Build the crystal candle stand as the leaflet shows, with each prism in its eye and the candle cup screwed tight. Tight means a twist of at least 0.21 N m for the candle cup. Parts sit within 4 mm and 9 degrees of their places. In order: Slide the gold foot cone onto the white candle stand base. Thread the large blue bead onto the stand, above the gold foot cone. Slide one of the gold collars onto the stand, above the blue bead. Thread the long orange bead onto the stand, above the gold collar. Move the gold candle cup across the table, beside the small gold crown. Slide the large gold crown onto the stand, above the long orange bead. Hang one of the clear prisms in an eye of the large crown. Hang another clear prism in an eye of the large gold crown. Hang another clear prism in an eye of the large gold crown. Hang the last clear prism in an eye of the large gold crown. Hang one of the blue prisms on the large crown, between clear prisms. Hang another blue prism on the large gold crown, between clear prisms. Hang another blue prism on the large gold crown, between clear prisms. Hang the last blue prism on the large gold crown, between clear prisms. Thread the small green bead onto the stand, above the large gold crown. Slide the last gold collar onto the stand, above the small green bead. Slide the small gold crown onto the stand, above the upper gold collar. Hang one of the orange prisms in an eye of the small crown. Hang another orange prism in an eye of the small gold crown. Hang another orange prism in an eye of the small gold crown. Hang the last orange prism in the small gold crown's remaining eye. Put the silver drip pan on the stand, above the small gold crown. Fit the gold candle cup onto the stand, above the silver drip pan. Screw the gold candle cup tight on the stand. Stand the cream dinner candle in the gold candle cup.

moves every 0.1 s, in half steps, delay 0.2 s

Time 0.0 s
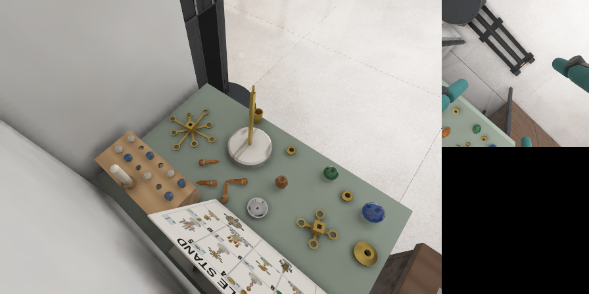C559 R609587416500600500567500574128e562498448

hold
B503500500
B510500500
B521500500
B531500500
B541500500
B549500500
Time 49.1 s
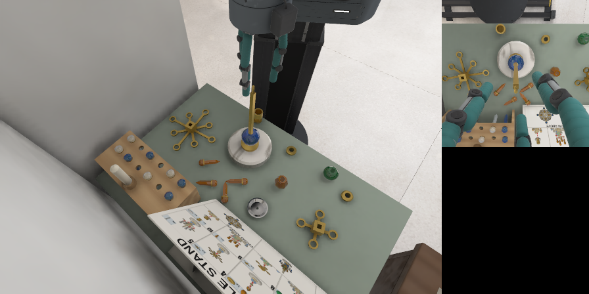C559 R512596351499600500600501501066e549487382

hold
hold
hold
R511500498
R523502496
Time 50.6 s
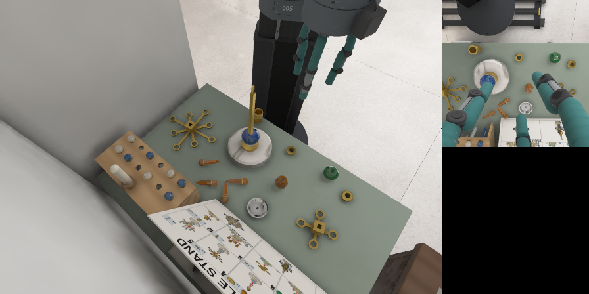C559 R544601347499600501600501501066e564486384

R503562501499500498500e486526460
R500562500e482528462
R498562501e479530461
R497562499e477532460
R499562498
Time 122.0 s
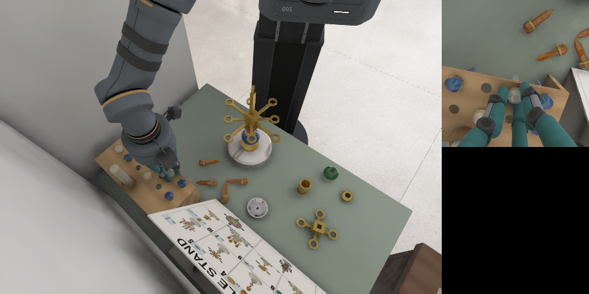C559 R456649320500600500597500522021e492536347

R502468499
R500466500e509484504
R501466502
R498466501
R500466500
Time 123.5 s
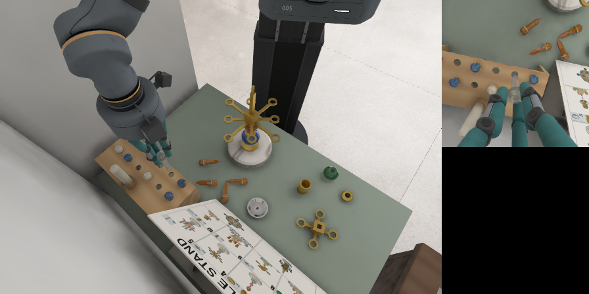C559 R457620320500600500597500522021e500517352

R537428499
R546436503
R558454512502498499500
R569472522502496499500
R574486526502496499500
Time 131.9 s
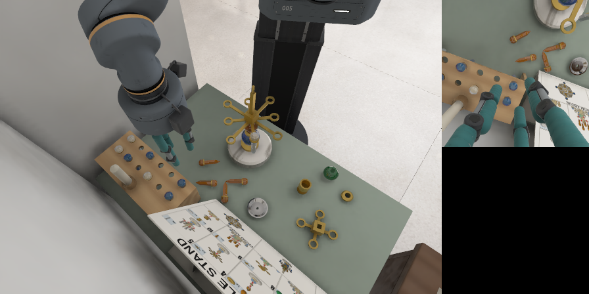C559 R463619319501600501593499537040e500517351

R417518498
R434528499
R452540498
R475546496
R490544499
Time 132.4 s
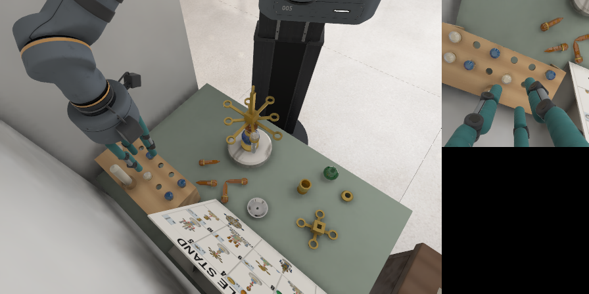C559 R443625319501600501592498538040e484529350

R497544499
R500542500
R502536499498498501500
R502526499
R500514500
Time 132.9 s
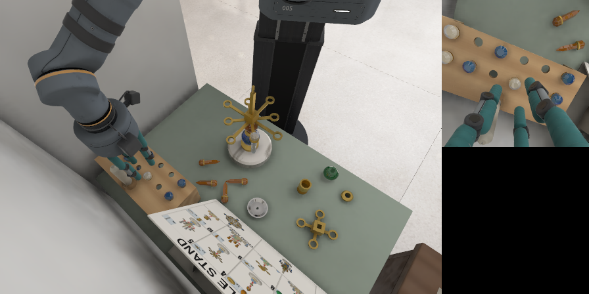C559 R440637319501600501592499539040e482536349

hold
hold
hold
R502504499
R502510499
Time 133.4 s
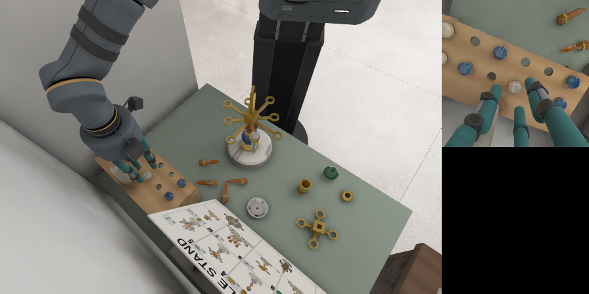C559 R440640319500600500592500539040e481537349

R500514500
R499516498
R497514499
R500514500
R500514500
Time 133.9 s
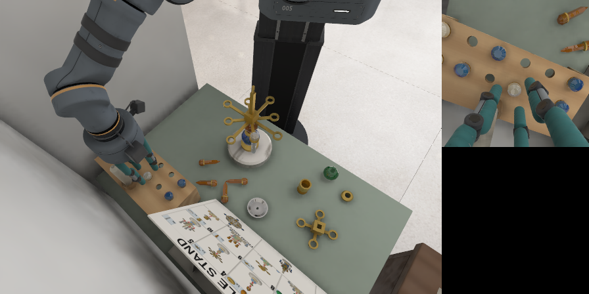C559 R440643319500600500592499539040e481540349

R502514499e503516498
R500514500
R500514500
R500514500
R500512500
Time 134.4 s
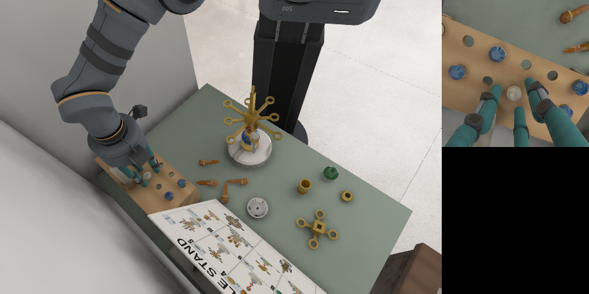C559 R440647319500600500592500539040e481543348

hold
R500502500
R500500500500502500477
hold
hold
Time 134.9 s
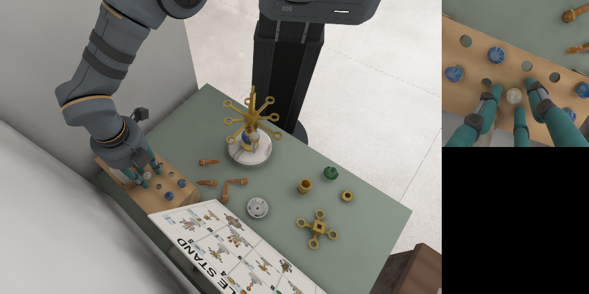C559 R440649319500600500592500539040e481544348

hold
hold
hold
hold
R500500500500500500495
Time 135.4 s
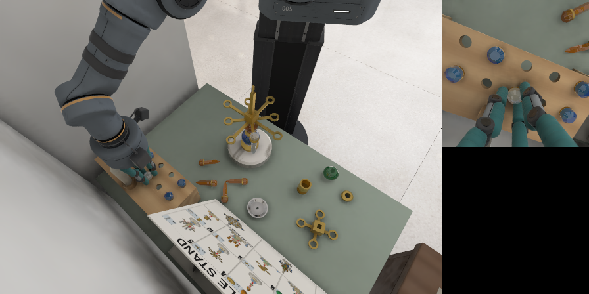C559 R440649319500600500592500539021e481544348

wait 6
R500490500
R500480500
R500472500
R501468502
R500466500
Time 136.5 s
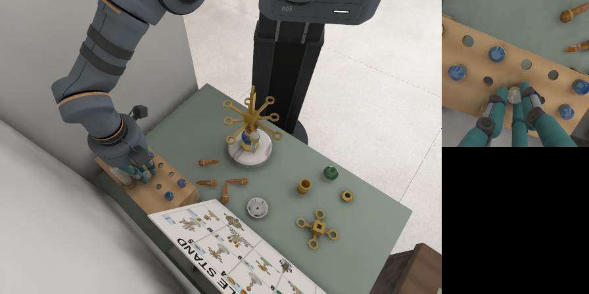C559 R440645319500600500592500538021e481541349

R500466500
R502466499
R500466500
R500464500
R500466500
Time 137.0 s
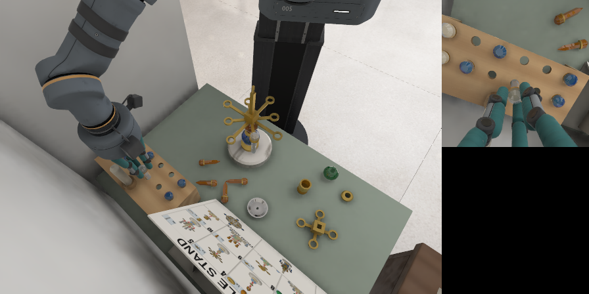C559 R440636319500600500592500538021e483535350

R500466500
R500468500
R500466500
R503464501
R509452499
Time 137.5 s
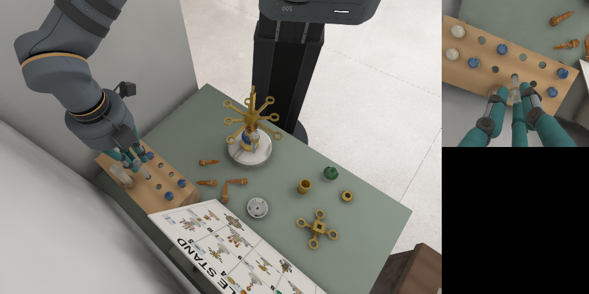C559 R440627319500600500592500538021e484530351

R516438500
R521428499
R524424502
R529426506502496499500
R539434514502494499500
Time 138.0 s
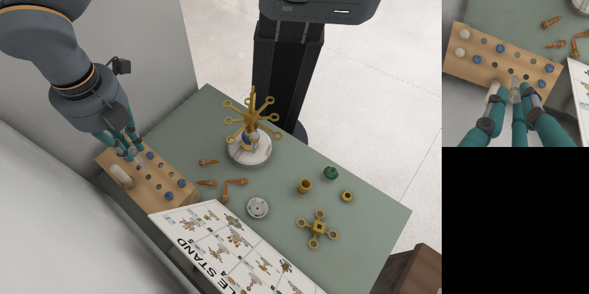C559 R444610318500600500592500539021e489519353

R553452527502490499500
R563472537502484499500
R568488541502482499500e565460524
R569498543502480499500
R572502543502480499500
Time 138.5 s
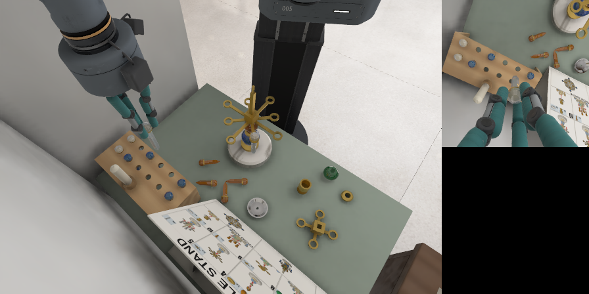C559 R459599326500600499587501549021e503505359

R570500544502480499500
R569500543502480499500
R569500543503480498500
R571500542503480498500
R569500543502482499500
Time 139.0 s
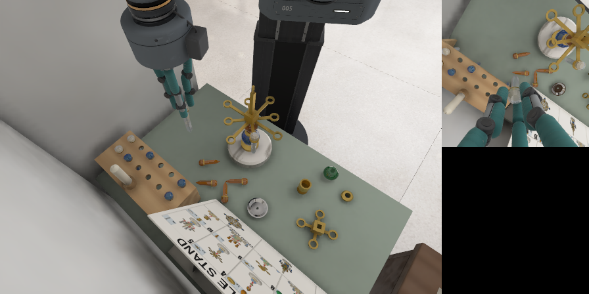C559 R477599337499600499577501564021e520496367

R569500546502482499500
R565502543502482499500
R549512532502486499500
R533522520502490499500
R515524510
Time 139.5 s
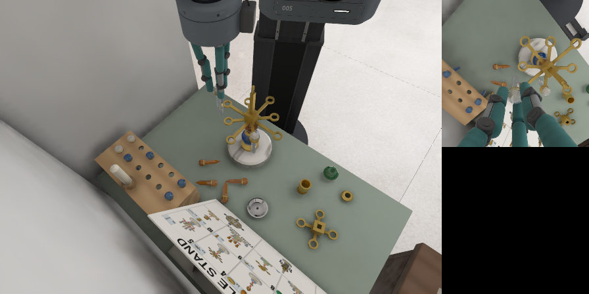C559 R495600348499600499565501576021e534490375

R505522504
R501520502
R500518500
R500510500
hold
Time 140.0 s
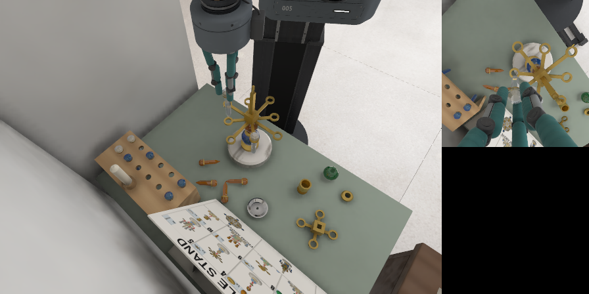C559 R497606350500600500563500577021e532491373

hold
R500504500
R498510501
R498512501
R497512502500498500500
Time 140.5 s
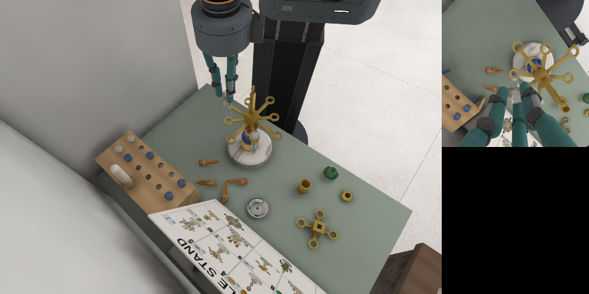C559 R497607350500600500563500577021e531492373

R498512501
R500512500
R500512500
R500512500
R500512500
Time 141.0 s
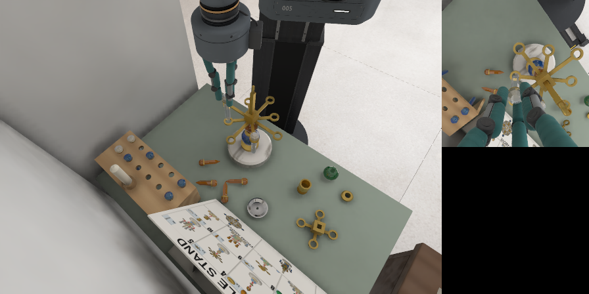C559 R496611350500600500563500578021e529493372

R500514500
R500514500
R500512500
R500512500
R500516500
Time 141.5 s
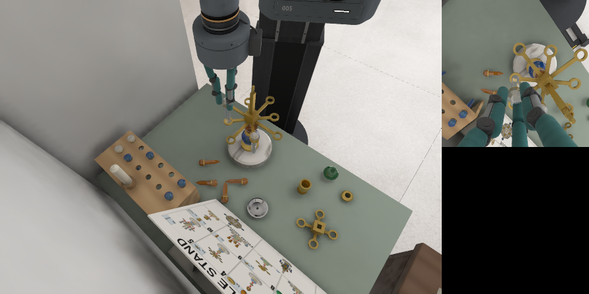C559 R496614350500600500563500578021e527494370

R500518500
R500520500
R500522500
R500522500
R501520502
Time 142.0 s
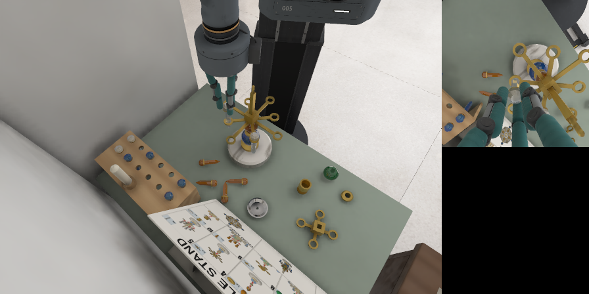C559 R496619350500600500563500578021e524497368

R500520500
R500522500
R500522500
R500520500
R500518500
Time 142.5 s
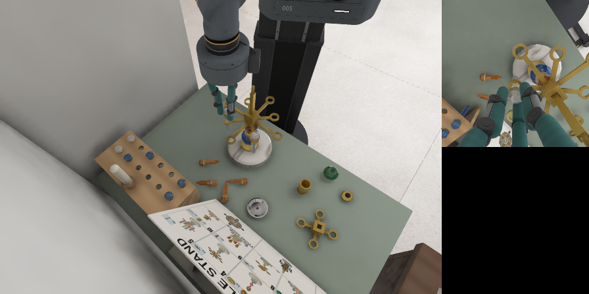C559 R496626350500600500563500578021e520500366

R500516500
R500514500
R500510500
R500508500
hold
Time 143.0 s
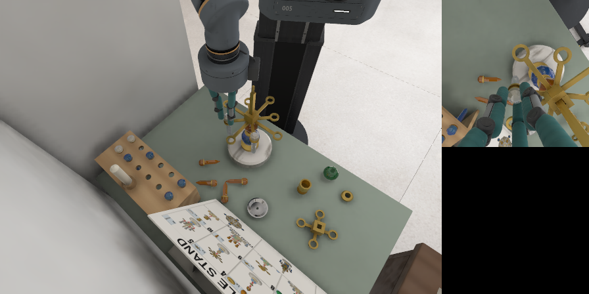C559 R496630350500600500563500578021e518503364

hold
hold
R501500502500500500519
hold
hold
hold
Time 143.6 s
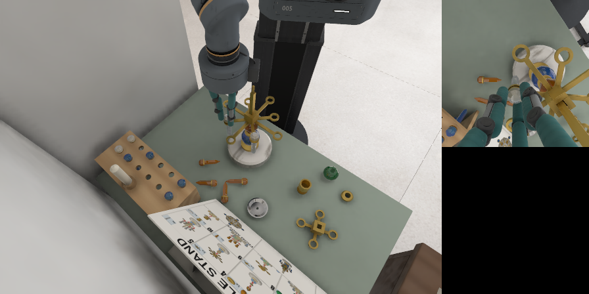C559 R496630350500600500563500578026e518503364

hold
hold
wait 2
R500488500
R500476500
R499464498
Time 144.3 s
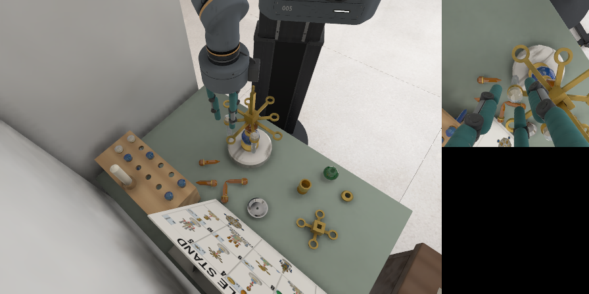C559 R496630350500600500563500578040e518502364

R496458500500502500500
R478454499500508500500
R457456498500518500500
R433470497501526497500
R416486496501532497500
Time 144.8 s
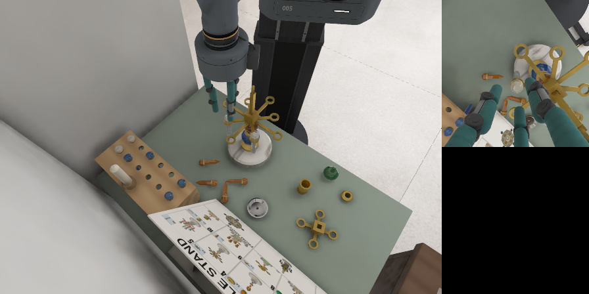C559 R493619350499600500566501575040e522497369

R405496496500536500500
R404498494500536500500
R407500492498534501500e441532495
R406504490498530501500
R410510488499526503500
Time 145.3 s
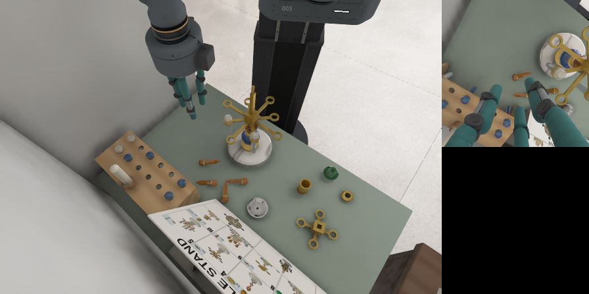C559 R470616349501600501586499551040e506502368

R409512487499524503500
R408512485499522503500
R409512484498522501500
R410512486498522501500
R410514486498522501500
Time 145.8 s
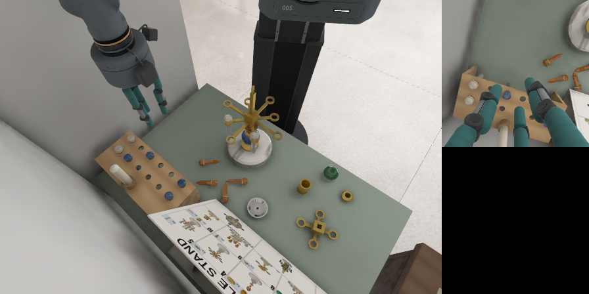C559 R445618345501600501596499530040e488513365

R410514486499520503500
R415518485498520504500
R428528489497518502500
R447538492498512501500
R468544493499506503500
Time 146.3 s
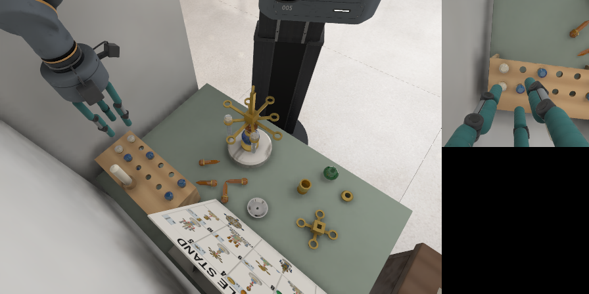C559 R422623342501600501600499510040e470529365

R485548495
R495548496
R499544498498500501500
R500536500
R500528500
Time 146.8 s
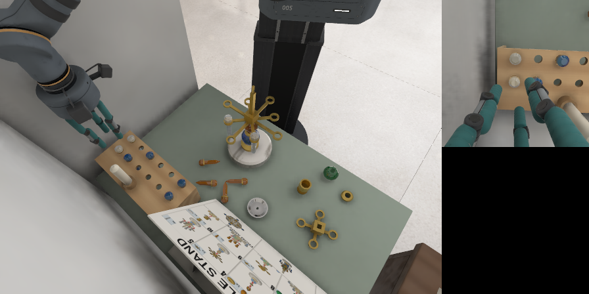C559 R416635341500600501600500506040e464539364

R502516499
hold
R500500500
hold
hold
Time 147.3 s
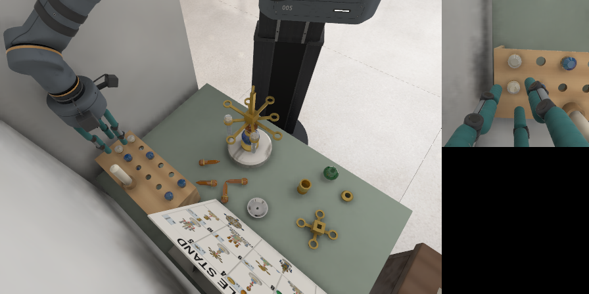C559 R416640340500600500600500505040e464541364

R500506500
R500510500
R498514501
R498514501
R500514500
R499514498498502501500
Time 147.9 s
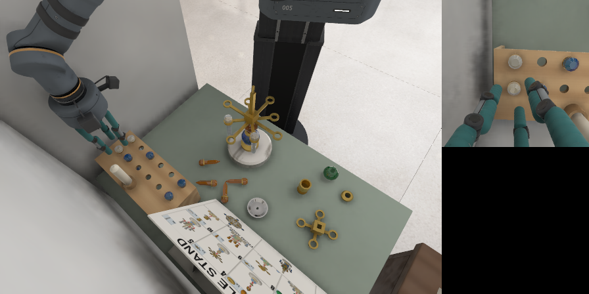C559 R416642341500600500600500506040e464543364

R497516499
R498516501
R498514501
R498514501
R498514501
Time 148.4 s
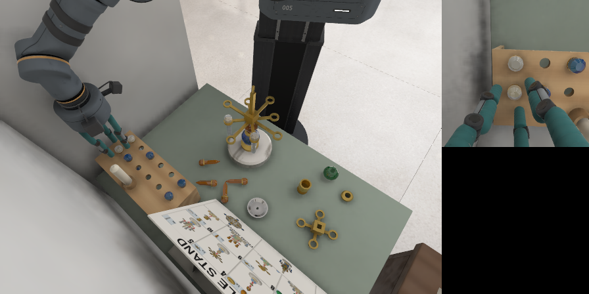C559 R416646341500600500600500505040e463546364

R500512500
hold
R500502500
hold
R500500500500500500477
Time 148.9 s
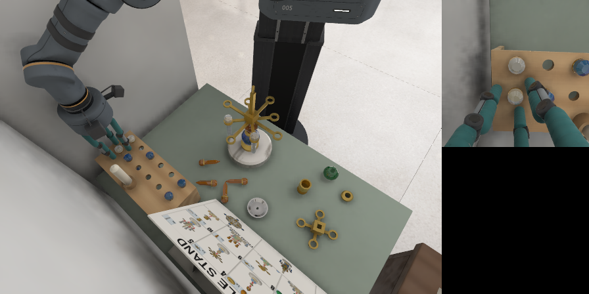C559 R416649341500600500600500505040e463548364

hold
hold
hold
hold
hold
hold
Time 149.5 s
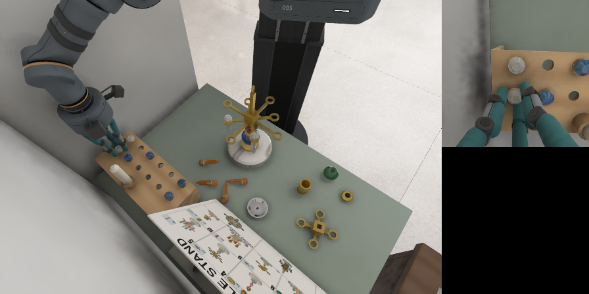C559 R416649341500600500600500505021e463548364

R500500500500500500495
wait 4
R500490500
R500480500
R501472502
R501468502e507484500
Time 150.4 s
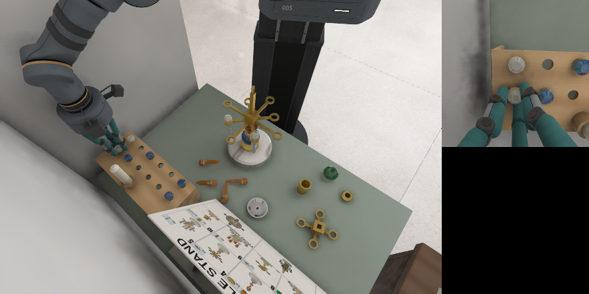C559 R415647341500600500600500505021e463546364

R500466500
R500466500
R501466502
R498466501
R500468500
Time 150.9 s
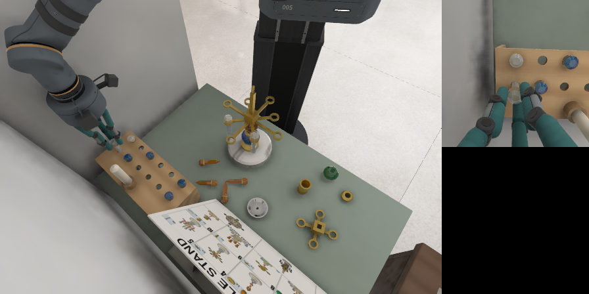C559 R416638341500600500600500505021e465540364

R500468500
R500466500
R500466500
R500466500
R503466498
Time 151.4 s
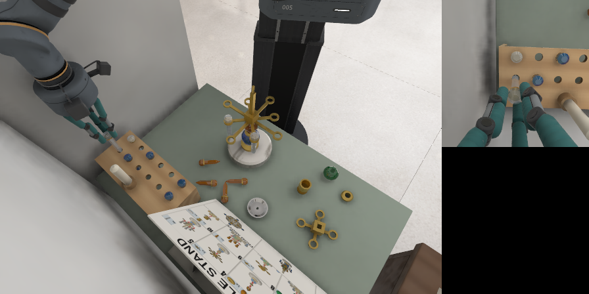C559 R415629341500600500600500505021e466535365

R513458495
R523446491
R531436486
R536432486
R539432487
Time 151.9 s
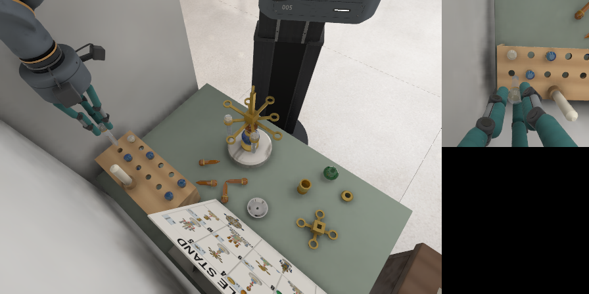C559 R420616339499600499600501505021e471525365

R545434490
R558444500502504499500
R571458514502508499500
R582476528502510499500e575452514
R588490539501512497500
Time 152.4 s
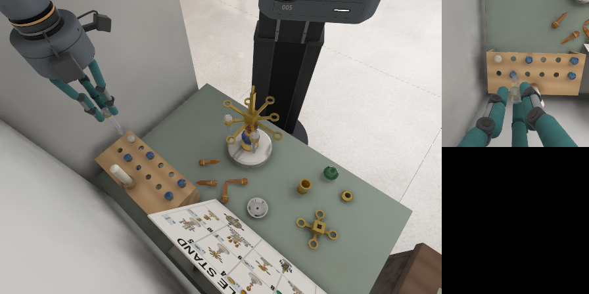C559 R434600338499600499600501502021e485511366

R591498544502512496500
R589500545503514498500
R587502546502514499500
R589502545502512499500
R592502546503512498500
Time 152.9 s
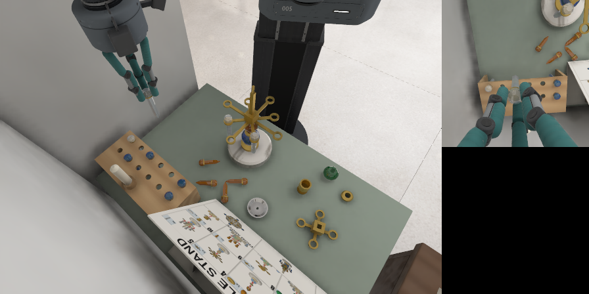C559 R457599349499600499600501490021e506499372

R591500544502514496500
R588500543501514497500
R586500540502514499500
R588500534503514498500
R587498525503514498500
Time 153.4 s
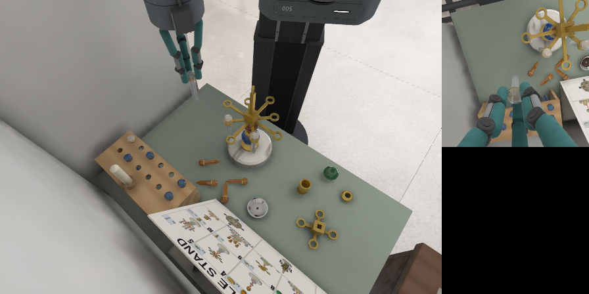C559 R481599361499600499598501478021e526491379

R585500518501516497500
R582502512501518497500
R577502508502516499500
R570506505502514499500
R550514503501510497500
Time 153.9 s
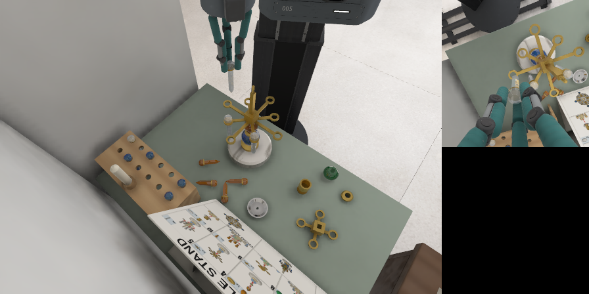C559 R503599366499600500593501464021e545487384

R526524501501506497500
R507526500e493510492
R500524500
R503520501
R501516502499500503500
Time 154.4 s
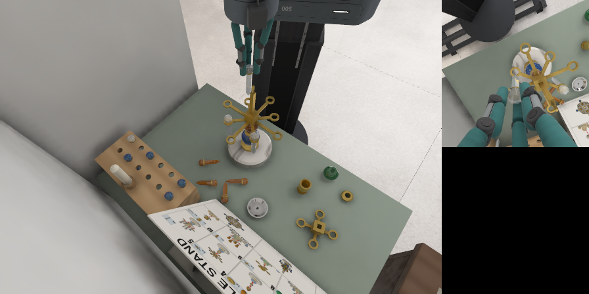C559 R511605366501600500591499459020e546488384

R498510501
hold
hold
hold
R502504499
